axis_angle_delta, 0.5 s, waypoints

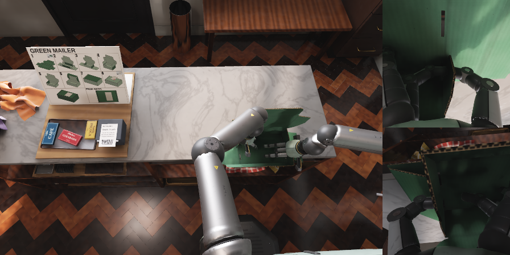R 519 -138 884, 22 5 -97, 1 100 5, 35, tips 0 -20 121, 23 103 129, 0 33 132, -23 102 129. L 573 83 867, 6 8 -100, 3 100 8, 0, tips 0 12 128, 23 -92 138, 0 -5 130, -23 -88 141. Base. Camera 201 337 1940, 40 -2 -92, -4 -100 1

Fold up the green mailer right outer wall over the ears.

right position: -0.2 -2.2 -1.3; rotation: 0.09 0.99 0.13 0.7; gripper: 7.1; thumb: 0.0 -3.7 1.3; index: 0.0 0.0 0.1; middle: 0.0 0.0 -0.1; ring: 0.0 0.0 0.1
left position: 0.0 0.6 -1.0; rotation: 0.99 0.02 0.10 2.6; thumb: 0.0 -1.6 -1.0; index: 0.0 0.7 0.4; middle: 0.0 2.5 -2.0; ring: 0.0 0.0 -0.1
base: 0.0 -0.1 -0.1
